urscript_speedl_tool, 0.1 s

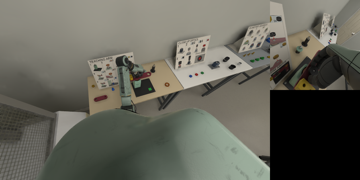R 18 654 532, 0 100 0, 90 0 44, 30, tips 19 31 149, 31 80 151, 8 80 150, -13 50 70. Base. Head -34 60. Camera 829, 0 87 50, 100 0 0

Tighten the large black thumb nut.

speedl(in_tool([0.000, 0.000, 0.000, 0.00, -0.03, -1.67]), a=5)
rq_move(186)
set_thumb([-0.001, -0.012, 0.002])
set_index([0.001, 0.015, 0.002])
set_middle([0.000, 0.013, 0.002])
set_ring([0.000, 0.000, 0.000])
set_base([0.000, 0.000, 0.00])
set_head([0.00, 0.00])
